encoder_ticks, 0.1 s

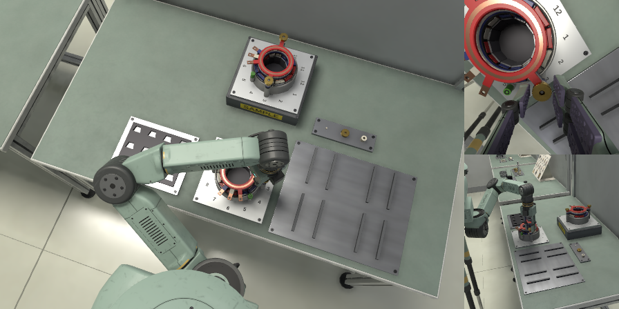R joints -67 113 63 127 56 96 -120, 546 -27 118, 0 0 -100, 80 -61 0, 32. Torso joints 586. Base. Camera 246 -37 1193, 30 11 -95, 33 -94 0
1280,3328,2764,3495,2684,3138,686,32,586,0,0,2048

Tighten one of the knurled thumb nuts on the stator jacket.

1269,3349,2771,3496,2674,3119,393,32,586,0,0,2048
